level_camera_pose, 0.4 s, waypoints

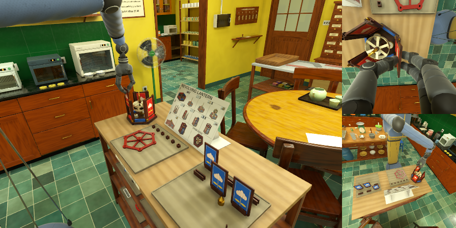R -318 442 1247, -5 100 -4, -86 -7 -51, 0, tips 0 -11 176, 15 12 178, -15 11 178. Base. Camera 679, -2 45 89, 100 5 0
R421611562495600496414493449000t500500500i500500500m500500500 B500500500

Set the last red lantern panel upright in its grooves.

R420627562494600496414493449000t500502499i500498500m500496498
